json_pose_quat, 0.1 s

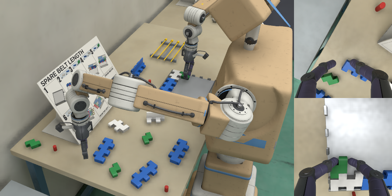R 278 -342 930, 0 5 -100, 10 99 5, 21, tips 0 -19 144, 0 19 146. L 511 278 938, 0 0 -100, 50 -86 0, 29, tips 0 23 146, 0 -23 146. Base. Camera 20 990 1830, 26 -75 -61, -94 -33 0
{"right": {"position": [0.278, -0.342, 0.930], "rotation": [0.001, 0.050, 0.998, 0.023], "gripper": 0.021, "thumb": [0.000, -0.019, 0.144], "index": [0.000, 0.019, 0.146]}, "left": {"position": [0.511, 0.278, 0.938], "rotation": [0.002, -0.966, -0.260, -0.001], "gripper": 0.029, "thumb": [0.000, 0.023, 0.146], "index": [0.000, -0.023, 0.146]}, "base": [0.000, 0.000, 0.000]}

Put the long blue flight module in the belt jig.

{"right": {"position": [0.278, -0.342, 0.937], "gripper": 0.025, "thumb": [0.000, -0.020, 0.145], "index": [0.000, 0.020, 0.146]}, "left": {"rotation": [0.001, -0.966, -0.260, -0.001], "gripper": 0.030, "index": [0.000, -0.023, 0.147]}}
